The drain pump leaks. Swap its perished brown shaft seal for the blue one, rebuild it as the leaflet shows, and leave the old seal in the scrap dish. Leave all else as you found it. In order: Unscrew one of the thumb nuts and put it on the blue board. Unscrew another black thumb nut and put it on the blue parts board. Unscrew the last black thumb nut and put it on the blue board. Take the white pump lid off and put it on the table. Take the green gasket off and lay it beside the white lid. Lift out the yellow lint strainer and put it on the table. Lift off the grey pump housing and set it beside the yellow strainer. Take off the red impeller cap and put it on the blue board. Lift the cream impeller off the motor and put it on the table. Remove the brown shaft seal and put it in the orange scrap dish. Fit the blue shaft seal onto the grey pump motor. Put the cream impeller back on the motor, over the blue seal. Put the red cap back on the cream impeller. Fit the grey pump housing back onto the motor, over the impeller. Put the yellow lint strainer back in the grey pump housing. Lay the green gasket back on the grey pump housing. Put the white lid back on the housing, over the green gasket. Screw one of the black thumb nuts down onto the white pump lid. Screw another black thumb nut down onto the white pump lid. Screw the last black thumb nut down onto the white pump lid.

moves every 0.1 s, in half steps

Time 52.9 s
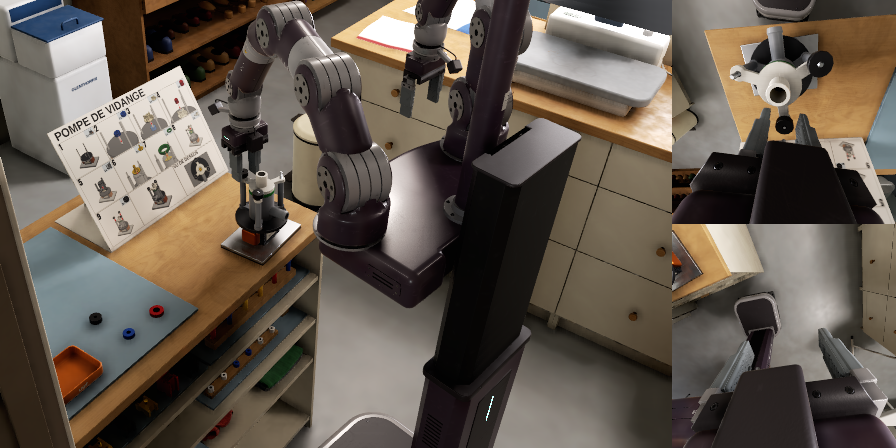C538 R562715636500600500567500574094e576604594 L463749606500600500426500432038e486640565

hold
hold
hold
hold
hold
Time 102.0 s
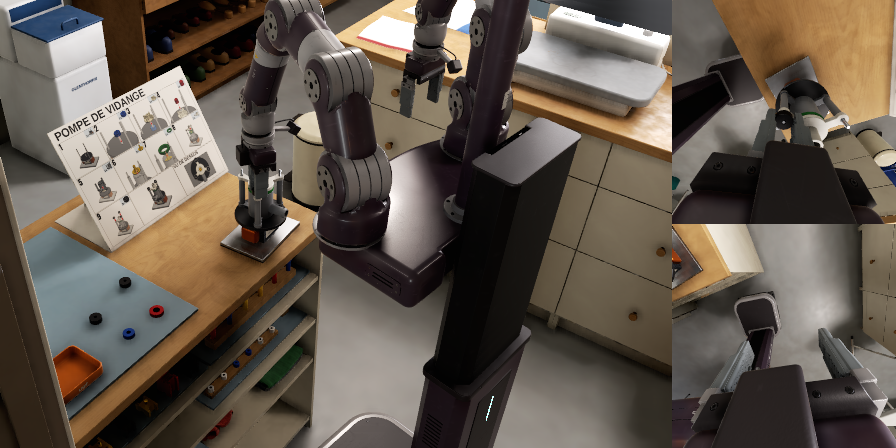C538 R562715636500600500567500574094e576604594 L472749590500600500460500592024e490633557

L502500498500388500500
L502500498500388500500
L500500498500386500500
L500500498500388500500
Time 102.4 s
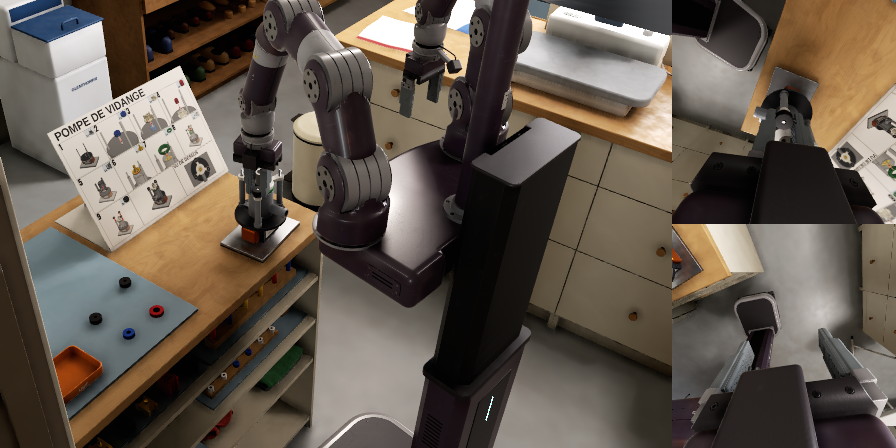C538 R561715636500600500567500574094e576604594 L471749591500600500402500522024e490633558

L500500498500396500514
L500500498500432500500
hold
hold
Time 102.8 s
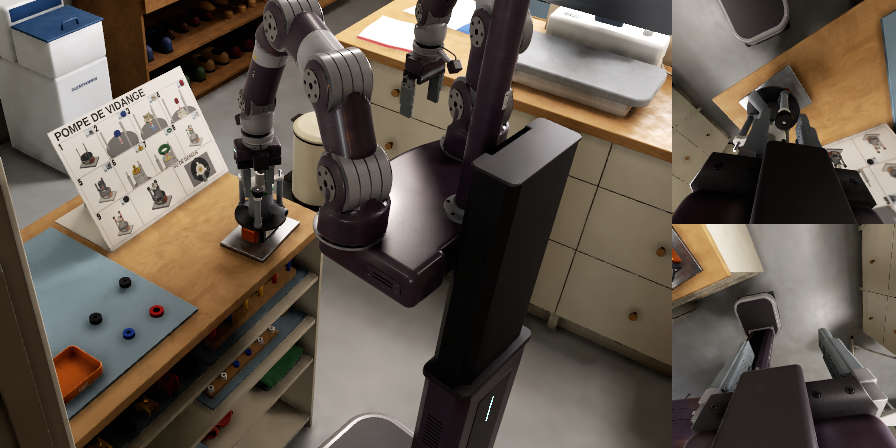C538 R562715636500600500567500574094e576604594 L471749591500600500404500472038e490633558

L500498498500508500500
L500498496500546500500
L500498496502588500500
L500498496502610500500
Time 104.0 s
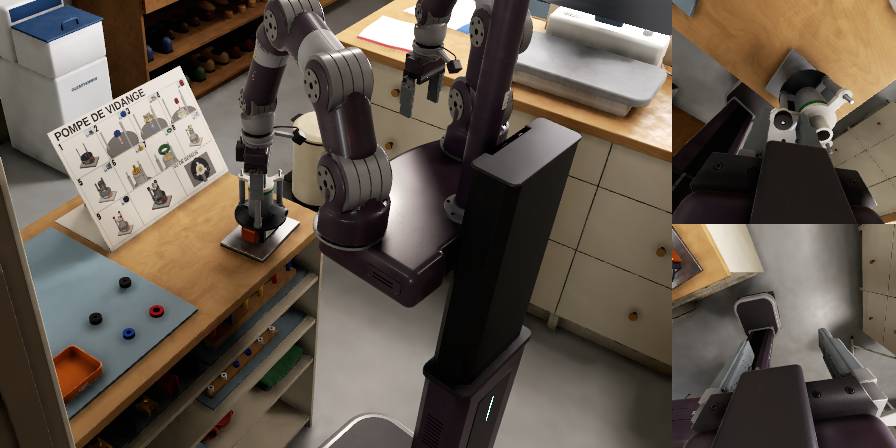C538 R562715636500600500567500574094e576604594 L471749590500600500503500600038e490633557

L500498498500612500500
L502500496500612500500
L502500496500614500500
L500500496500614500500
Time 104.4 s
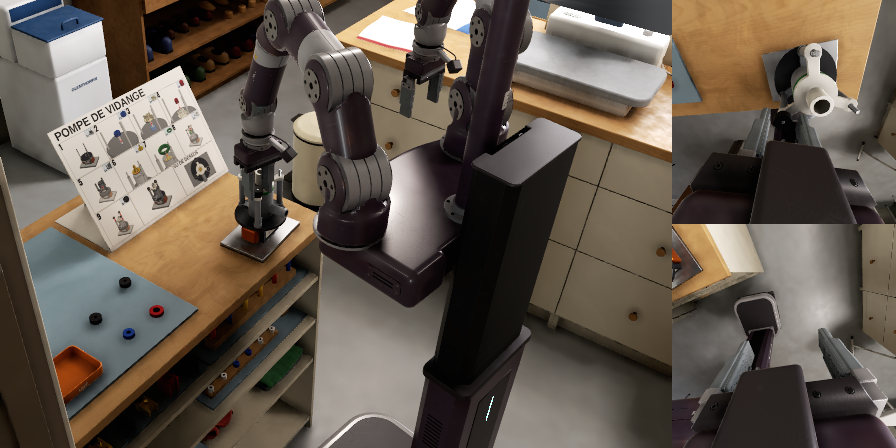C538 R562715636500600500567500574094e576604594 L472749590500600500576500566038e490632557

L500498496500612500500
L500498496500612500500
L500498498500612500500
L500498498500612500500
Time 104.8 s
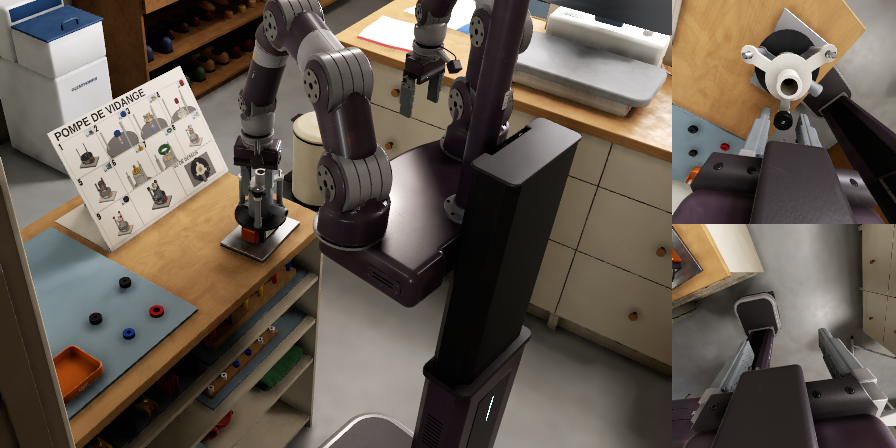C538 R562715636500600500567500574094e576604594 L471749590500600500598500478038e490632557

L500498498500612500500
L502498498500612500500
L502498498500612500500
L502498498502612500500
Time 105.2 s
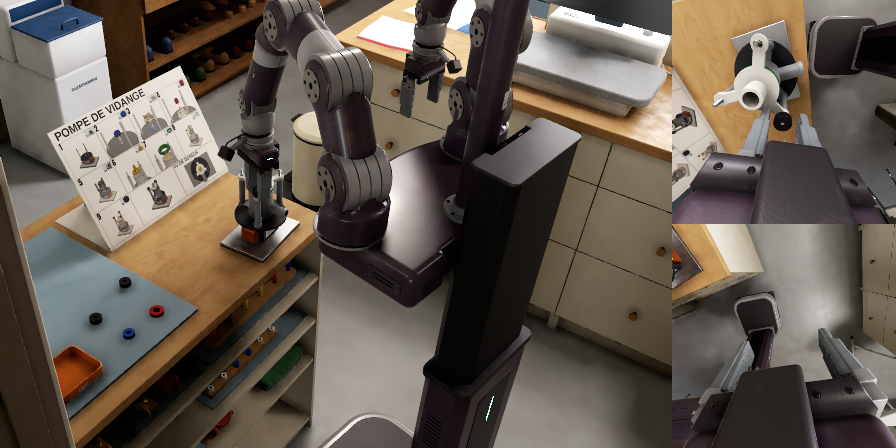C538 R561715636500600500567500574094e576604594 L472749590500600500559499419038e490633558

L500498498502614500500
L500498496500612500500
L500498498500612500500
L500498498502612500500
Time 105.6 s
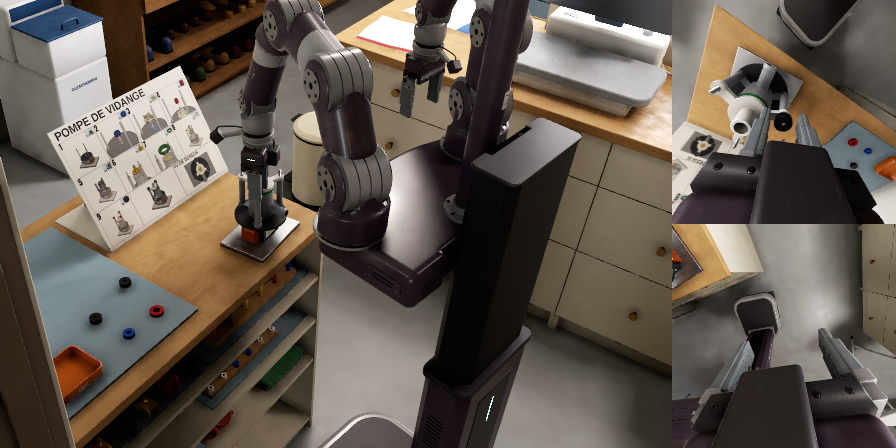C538 R562715636500600500567500574094e576604594 L471749590500600499470500405038e490633558

L500498498502606500500
L502498498500566500500
L502498498500524500500
hold
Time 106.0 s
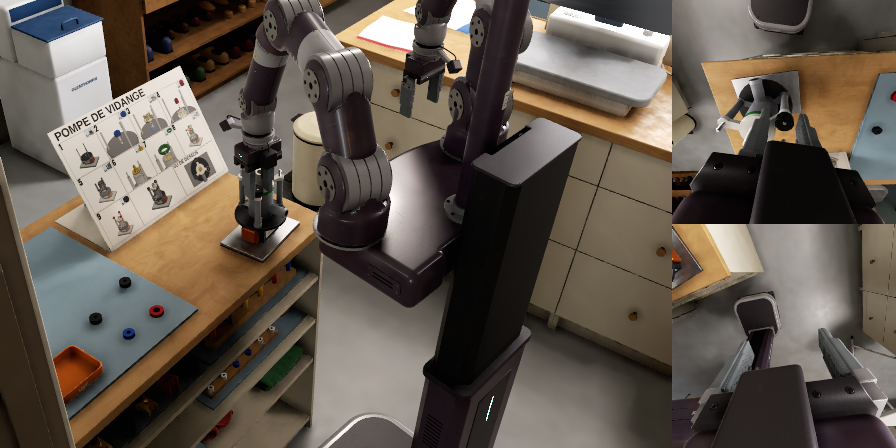C538 R562715636500600500567500574094e576604594 L472749590500600500427500431038e490633558

L500498498500500500462
hold
hold
hold
hold
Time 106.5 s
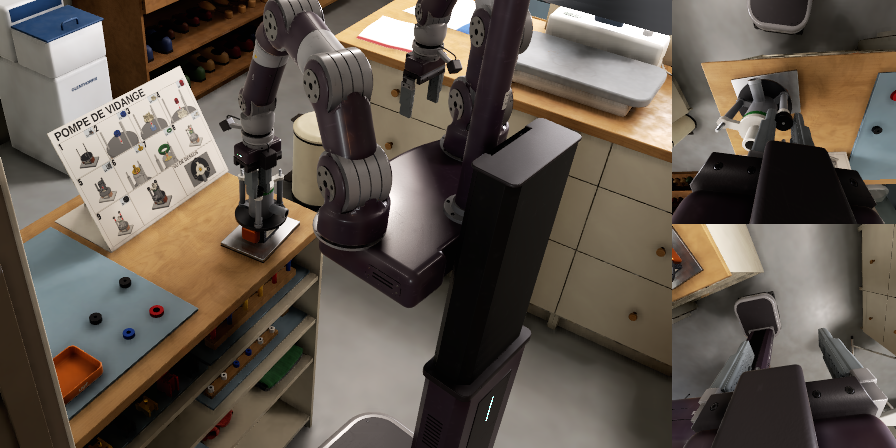C538 R561715636500600500567500574094e576604594 L471749590500600499427500432025e490633558

hold
L500498498502454500500
L500498498502408500500
L500498498500388500500
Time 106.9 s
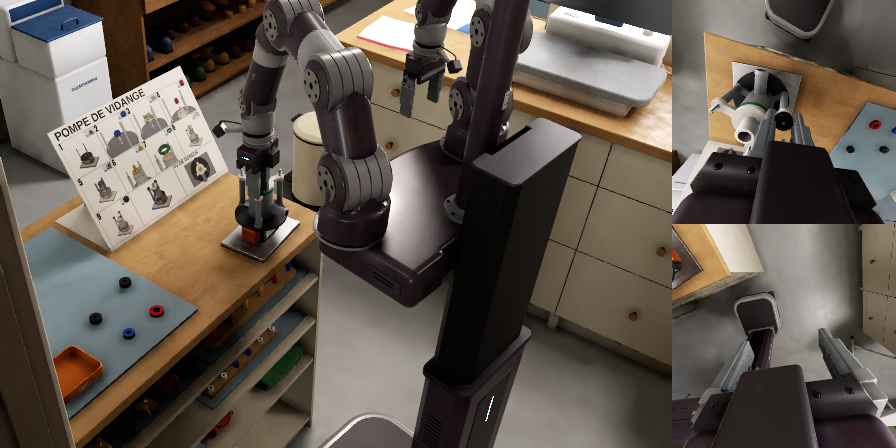C538 R562715636500600500567500574094e576604594 L472748590500600500453500412025e490632557

L500498496500388500500
L500498496500388500500
L500498496500388500500
L500498496500388500500
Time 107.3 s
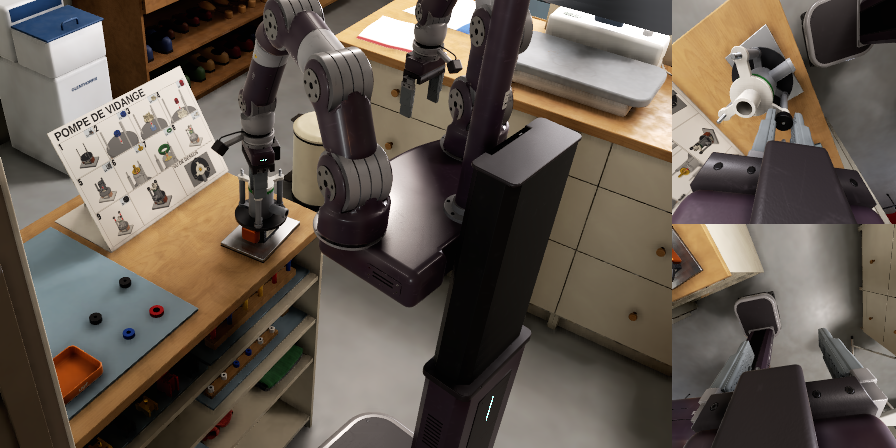C538 R562715636500600500567500574094e576604594 L472748590500600500543500410025e490632557

L500498496500388500500
L500496496500386500500
L500496496498386500500
L500496496498388500500
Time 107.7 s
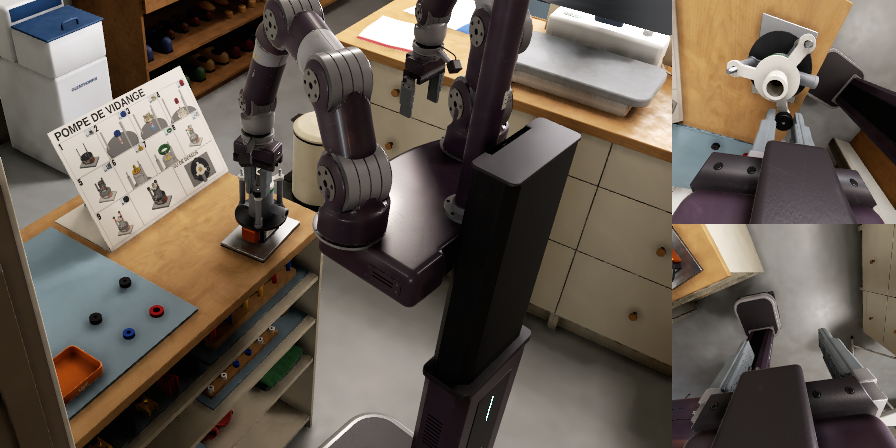C538 R562715636500600500567500574094e576604594 L471748590500600500592500461025e490632557

L500496496500388500500
L501496494500388500500
L501496494500388500500
L501496494500388500500
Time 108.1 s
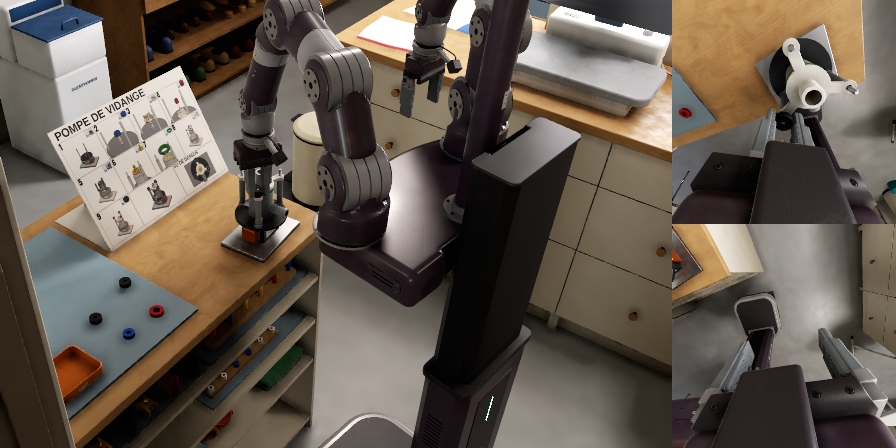C538 R562715636500600500567500574094e576604594 L471748590500600500586500550025e490632557

L501496494500386500500
L501494494500386500500
L503494494500388500500
L503494494500388498500
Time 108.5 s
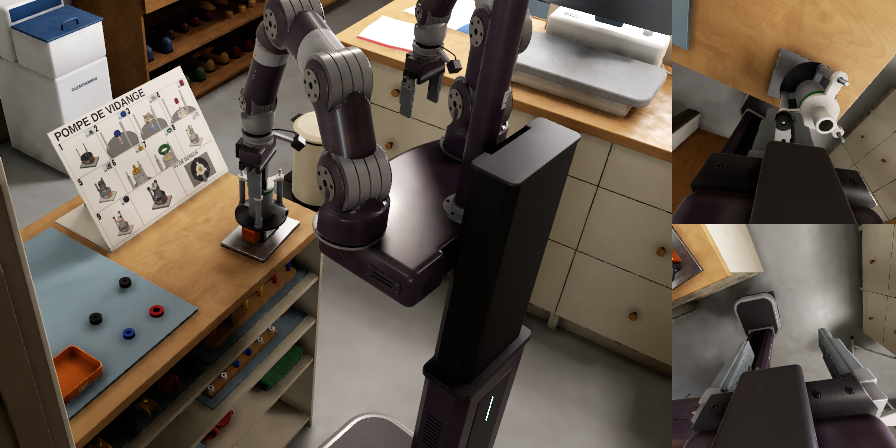C538 R562715636500600500567500574094e576604594 L471748590500600500521500598025e490632557

L500496496500388498500
L500500496500386500500
L502498496500394500500
L502494496500434500500
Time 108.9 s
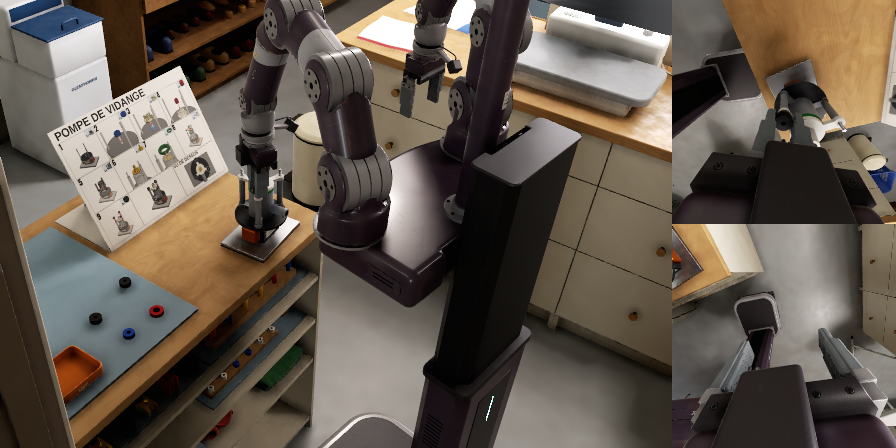C538 R562715636500600500567500574094e576604594 L471748590500600500452500588025e490632557

L500490496500476500500
L502492498500496500500
L502496498
hold
hold
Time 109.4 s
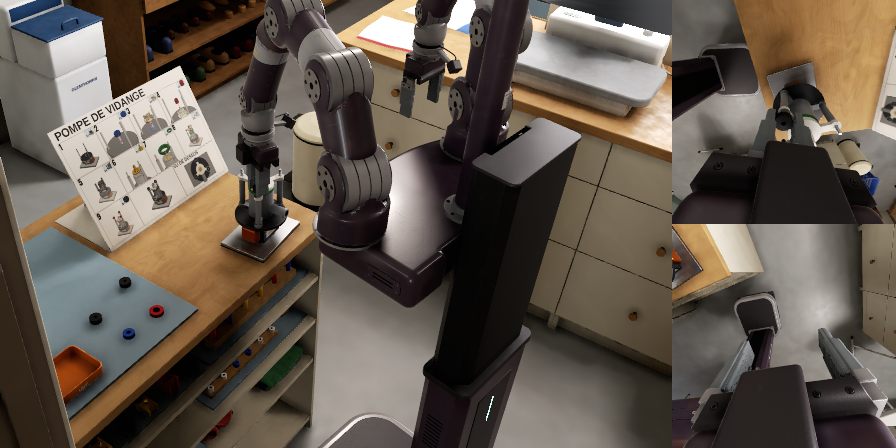C538 R562715636500600500567500574094e576604594 L471747590500600500443500582025e490631557

L498476498500516500500
L493456495500532500500
L480462484500538500500
L465484472500538500500
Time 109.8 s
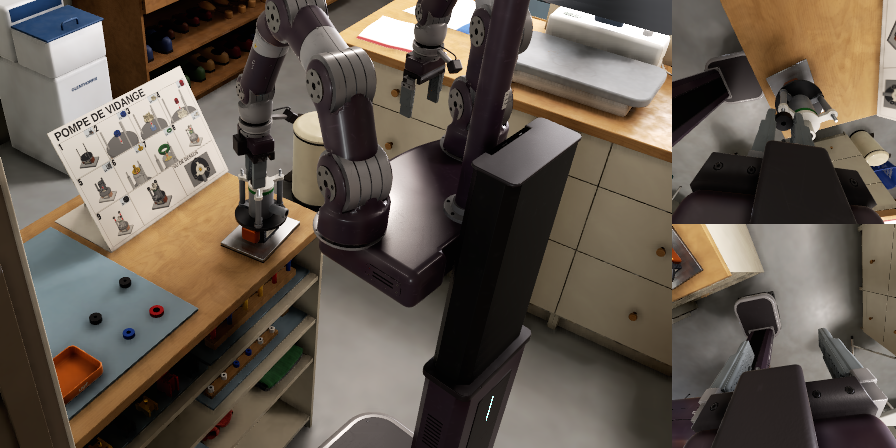C538 R562715636500600500567500574094e576604594 L470741589500600500459499591025e491627553

L446506458498538500500
L435522448498538500500
L432532446500538500500
L434538446500538502500
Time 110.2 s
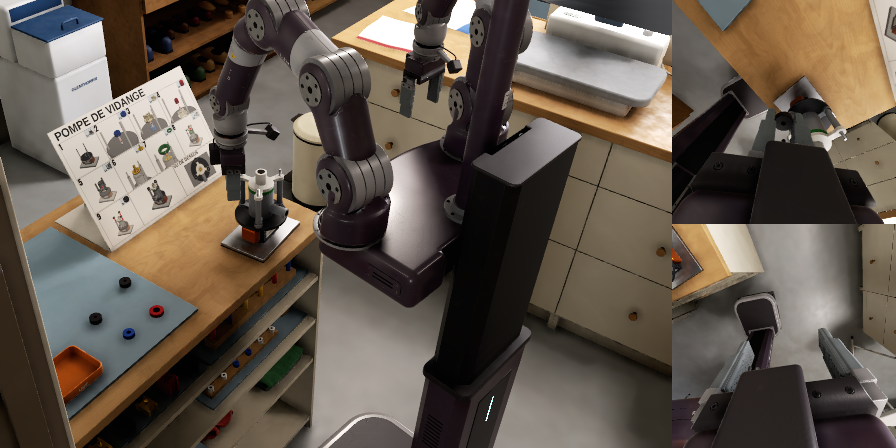C538 R562715636500600500567500574094e576604594 L459744581501600500482500598025e482629550

L437542449500536502500
L439542451500538502500
L437540450500538502500
L437540449500538502500
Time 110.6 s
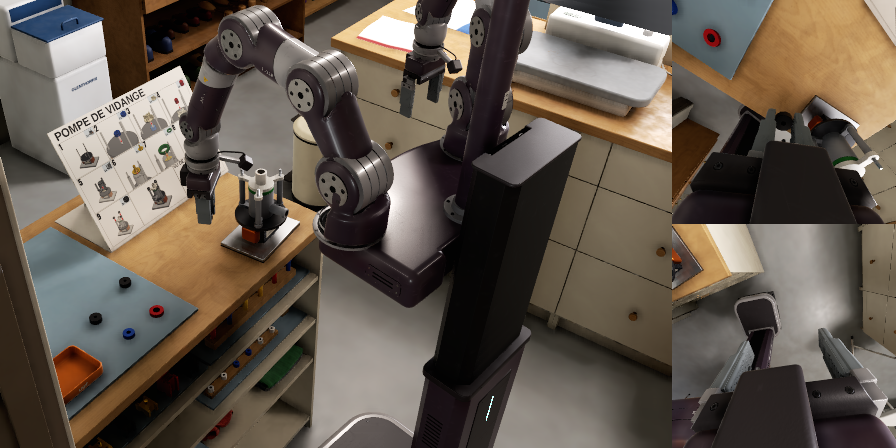C538 R562715636500600500567500574094e576604594 L444753569501600500514500599025e471637546

L437542450500538502500
L437542452500538502500
L437542450500538502500
L440542447500538502500
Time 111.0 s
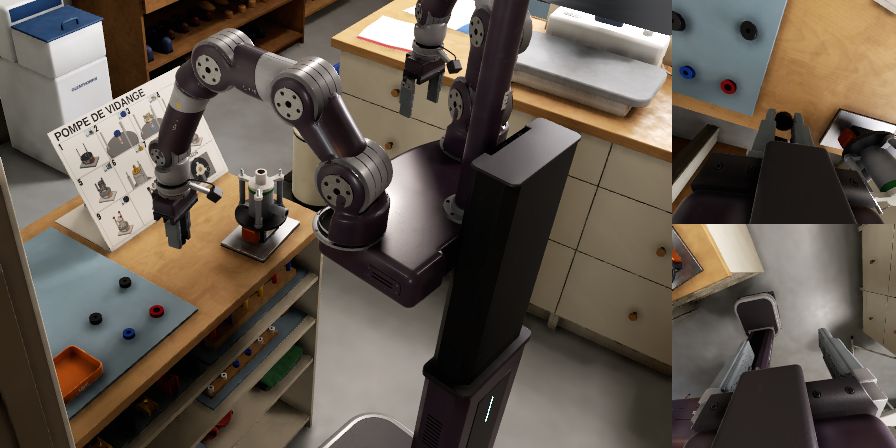C538 R561715636500600500567500574094e576604594 L430763559501600500541499591025e461646541

L439544449500538502500
L437544450500538502500
L435542448500538504500
L434540446500536504500
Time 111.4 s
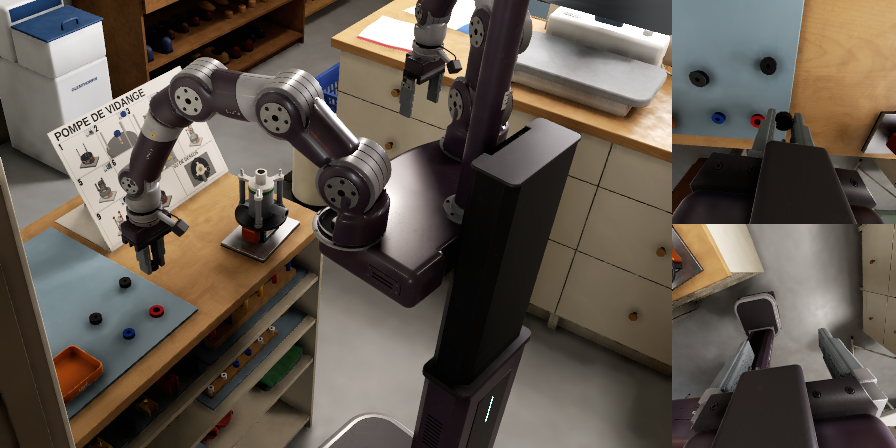C538 R561715636500600500567500574094e576604594 L417772548501600500565499576025e452657534

L435542448500536502500
L439546453500538502500
L454548464500538502500
L470544478500536502500
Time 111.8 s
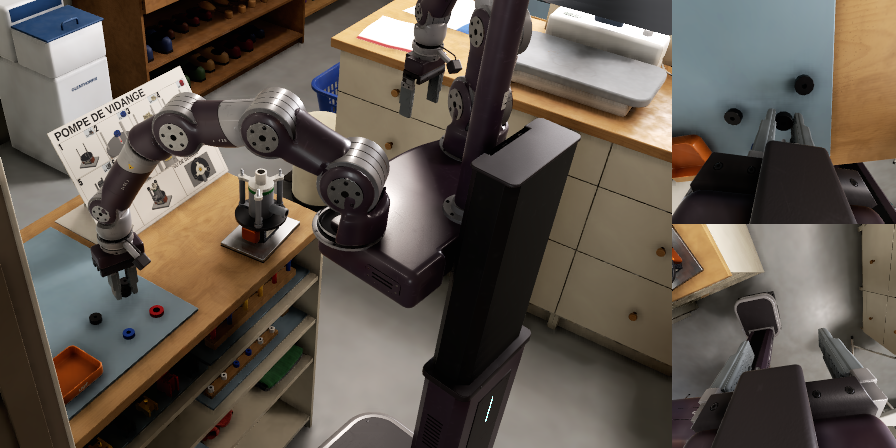C538 R561715635500600500567500574094e576604594 L405782538502600500583499556025e446670527

L487532490500528504500
L496518498502518504515
L500506500502508502513
hold
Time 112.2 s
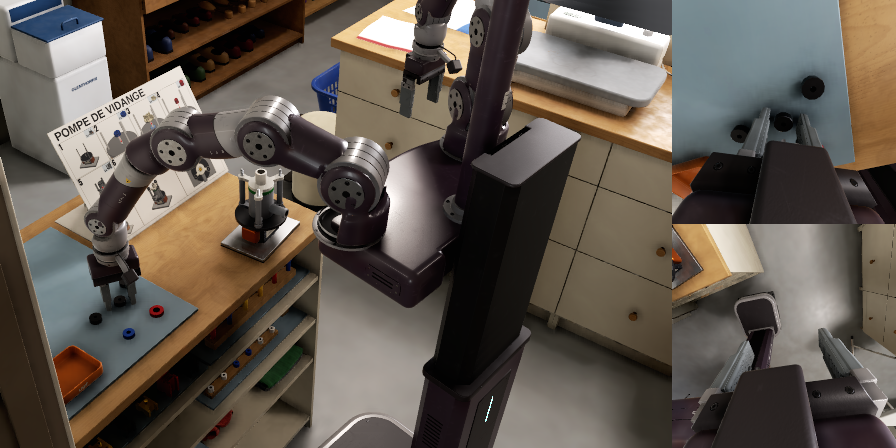C538 R561715635500600500567500574094e576604594 L403787537500600500590500543037e445675526

hold
hold
hold
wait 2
L504498500
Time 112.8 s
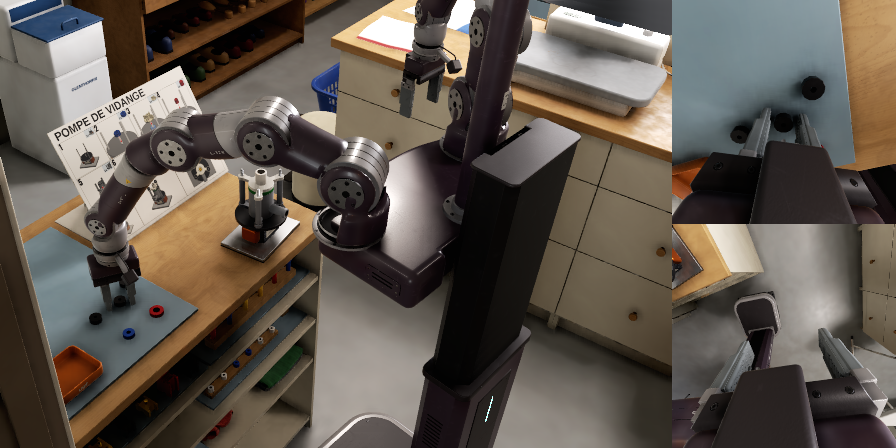C538 R561715635500600500567500574094e576604594 L403787537500600500590500543038e445675526

hold
hold
hold
L504474502500504500500
L509448507500508500500
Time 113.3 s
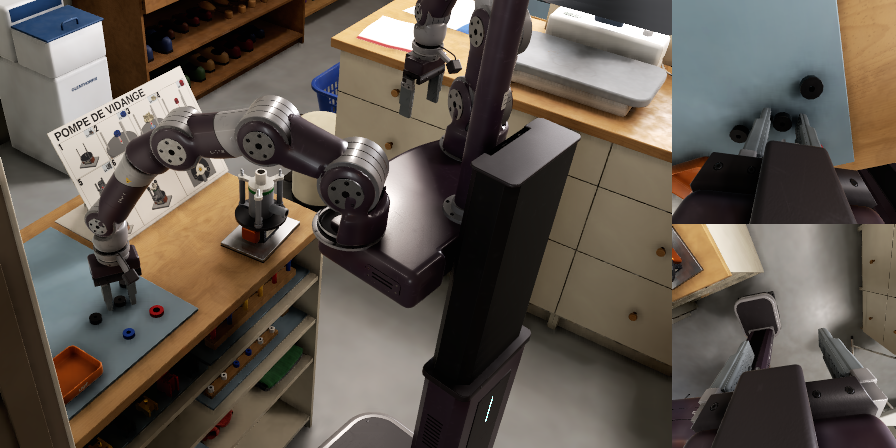C538 R561715635500600500567500574094e576604594 L403785537500600500591500542038e445673526

L526430523500510500500
L546426541500510500504
L560432557500510500500
L565440564498512498500
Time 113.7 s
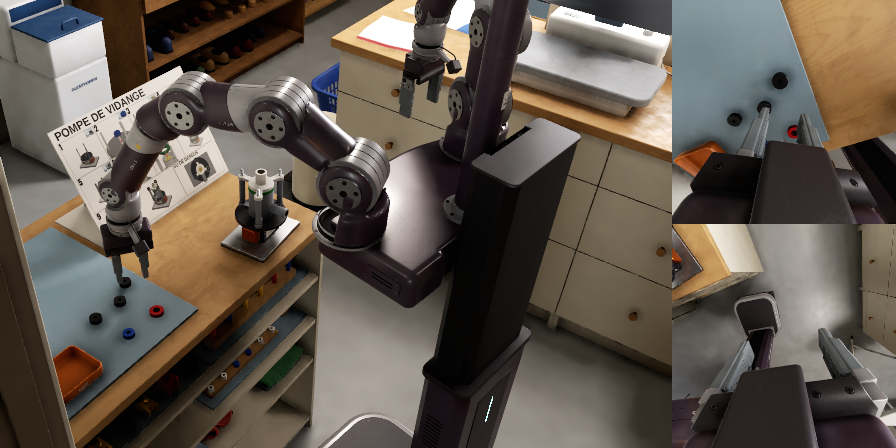C538 R561715635500600500567500574094e576604594 L411771545499600500593500536042e450658531

L569446566498512498500
L571448565500510498500
L575446567502510498500
L577444569500510498500
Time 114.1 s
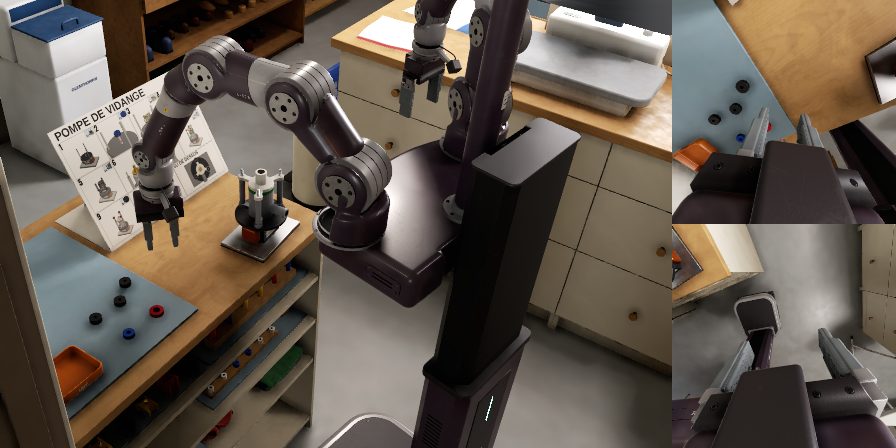C538 R561715636500600500567500574094e576604594 L425760559500600500596500528042e460645540

L573444567500510498500
L571448567500512498500
L569448566500512498500
L571448569500510498500
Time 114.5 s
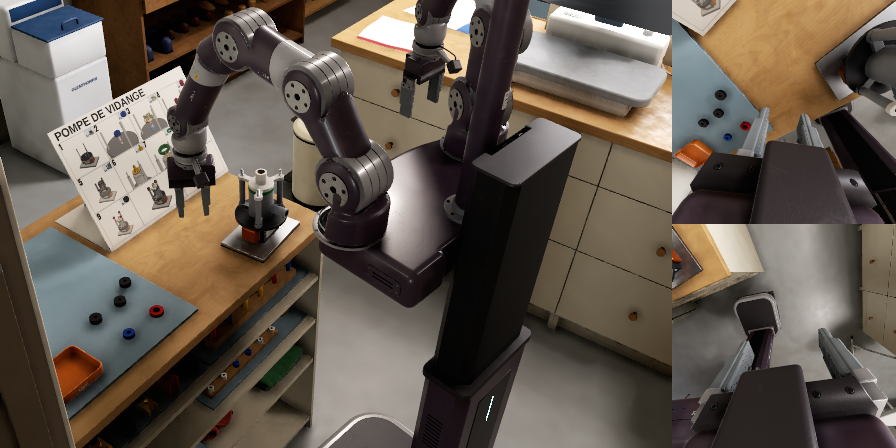C538 R561715636500600500567500574094e576604594 L440749574500600499598501520042e472636547

L571448567502510498500
L573452565502510498500
L575460567500512498500
L579468569500512498500
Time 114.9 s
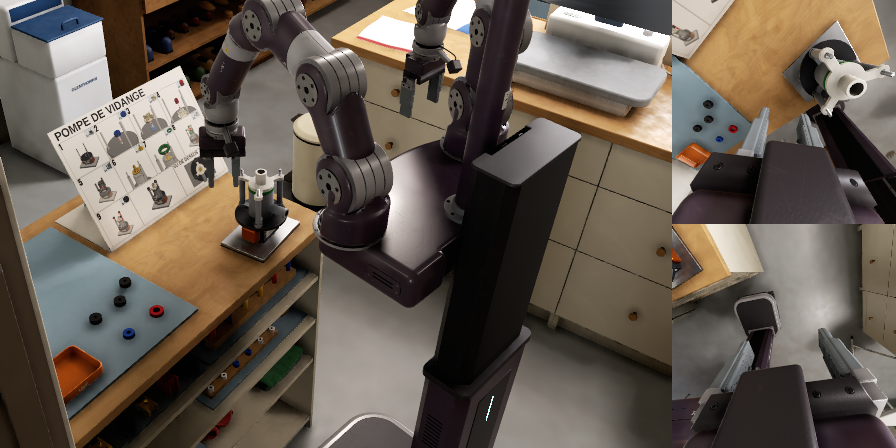C538 R562715636500600500567500574094e576604594 L455740588500600500599500513042e483629552

L575480569500510498500
L567492564500510498500
L553506546
L537516530502504498500
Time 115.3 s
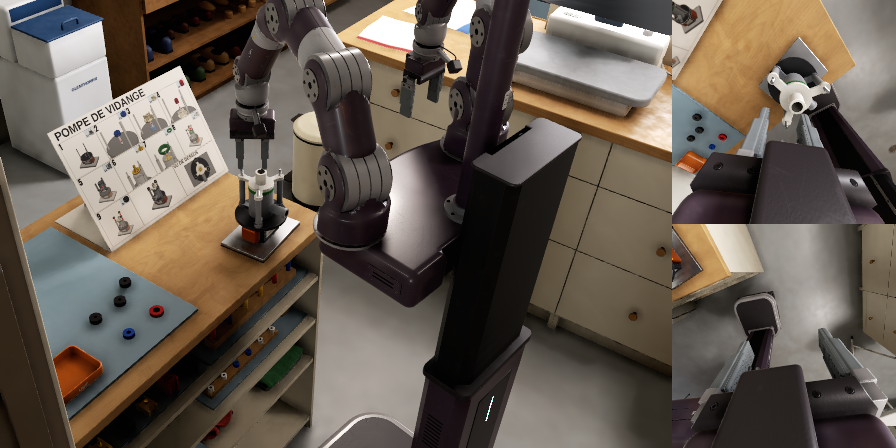C538 R562715636500600500567500574094e576604594 L469738601500600499600500507042e491630559

L522516515
L510510503
L504504498
hold
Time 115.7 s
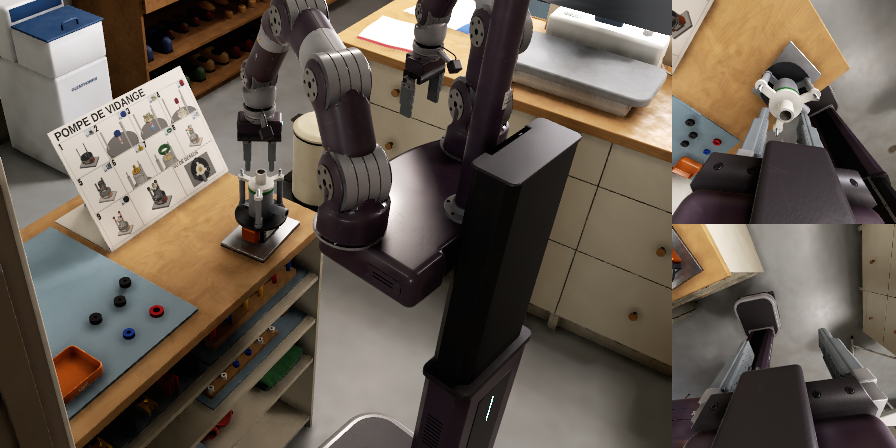C538 R562715636500600500567500574094e576604594 L471741603500600500600500506042e492632561

hold
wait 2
L500498496
L499500494
hold
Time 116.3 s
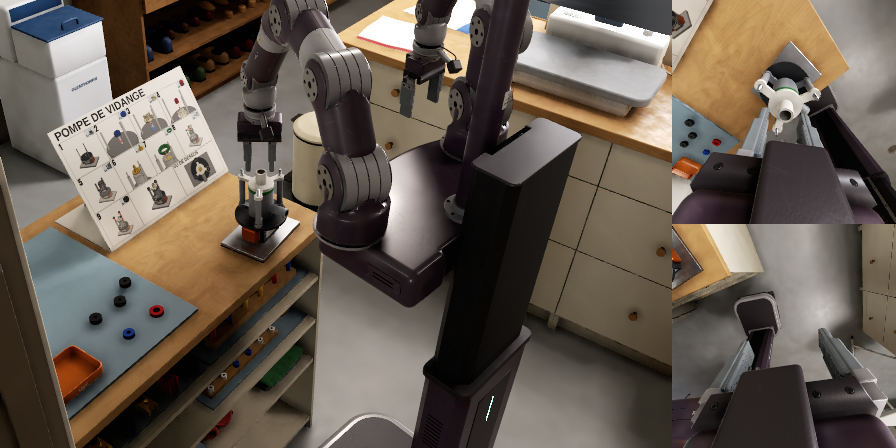C538 R562715636500600500567500574094e576604594 L471741603501600500600499506042e492632561

hold
hold
L502510498500498502500
L504522496
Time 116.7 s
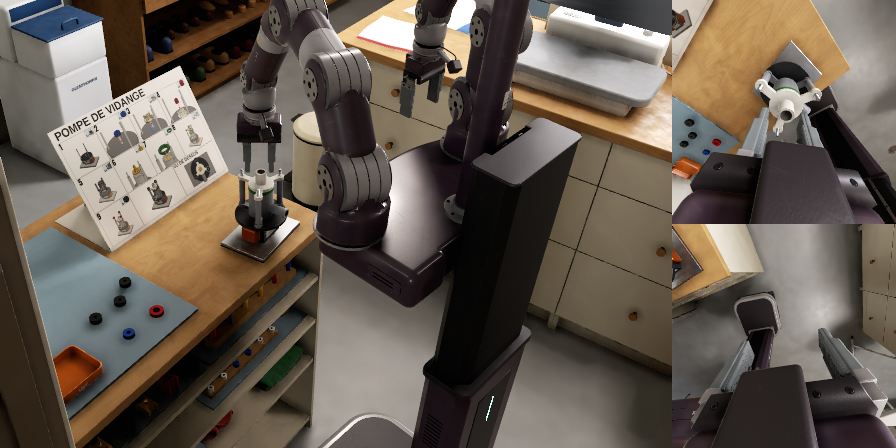C538 R562715636500600500567500574094e576604594 L471742603500600500600500507042e492633561

L504532496
L500534498
L500526498
L500516498
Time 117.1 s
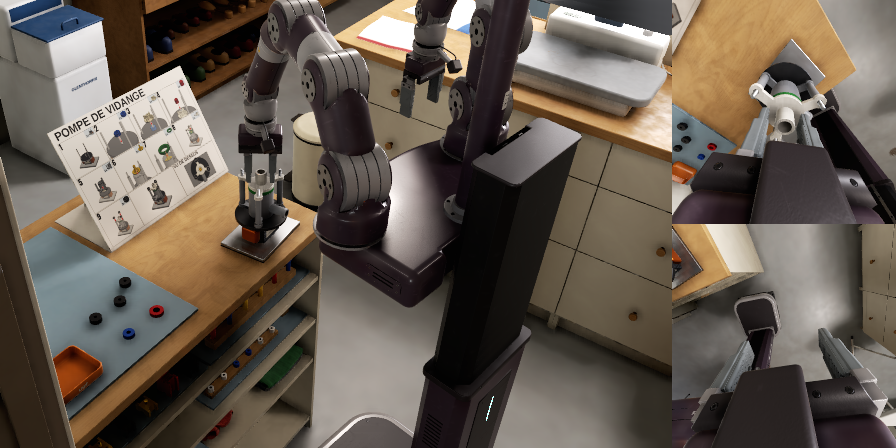C538 R562715636500600500567500574094e576604594 L472748603500600499600500507042e491637564

hold
hold
L500498498500500500460
L500498498500500500460
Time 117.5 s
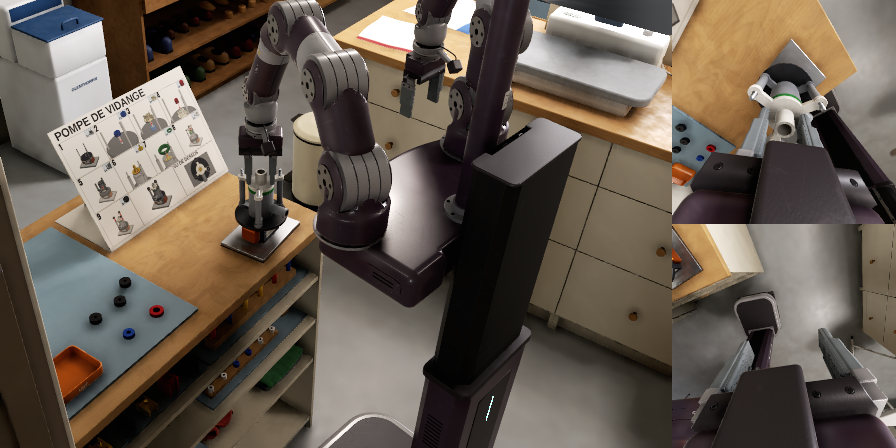C538 R562715636500600500567500574094e576604594 L472749603500600500600500507042e491638564

L500498498502500500460
L500498498502500500490
L500498496500500500490
L500500496500500500490
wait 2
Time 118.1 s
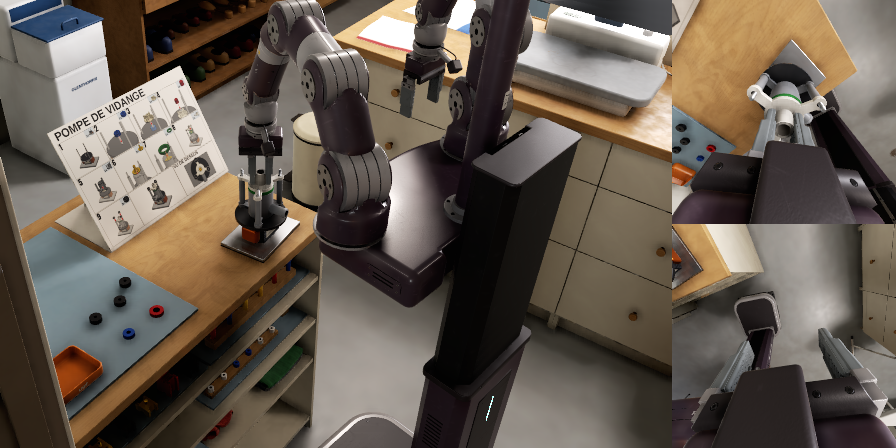C538 R562715636500600500567500574094e576604594 L472749603500600500600500507025e491637564

hold
hold
L500478498
L500458498
L500452498
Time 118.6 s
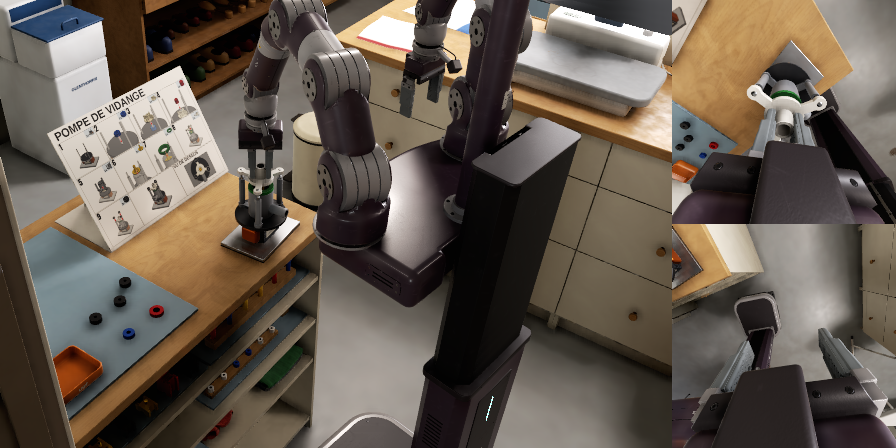C538 R562715636500600500567500574094e576604594 L472745603500600500600500507025e492635562

L500462496
L500478496
hold
hold
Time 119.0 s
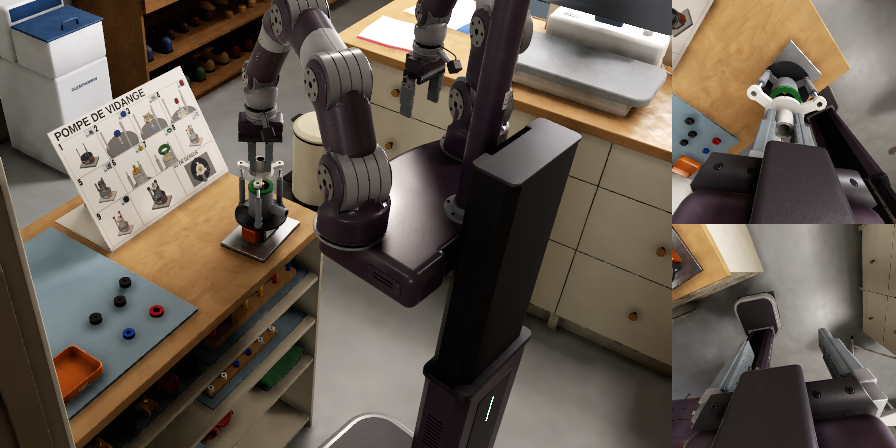C538 R562715636500600500567500574094e576604594 L472741603500600500600500507025e492632561

L500498498
L498496500
L481494506
L462492518
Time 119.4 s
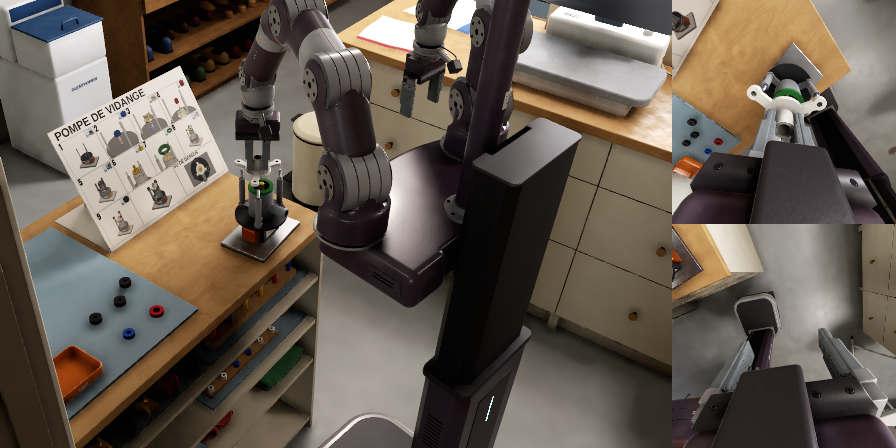C538 R562715636500600500567500574094e576604594 L470740603500600500600500507025e492632561

L438492535
L418494547
L405502552502502500500
L406510550
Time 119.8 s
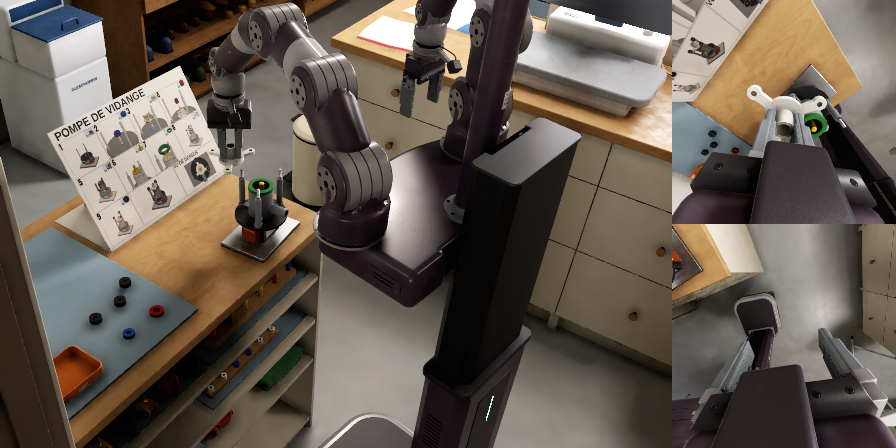C538 R562715636500600500567500574094e576604594 L454739613501600499600499506025e483641565

L423522539
L445538526
L470564513
L489588505
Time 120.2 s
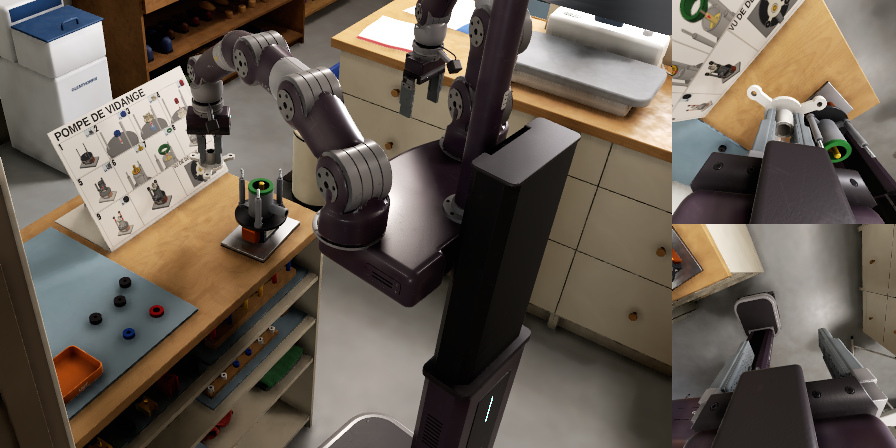C538 R562715636500600500567500574094e576604594 L441750619501600500600499506025e476656569

L498602500
L502608498
L502608498
L502604498
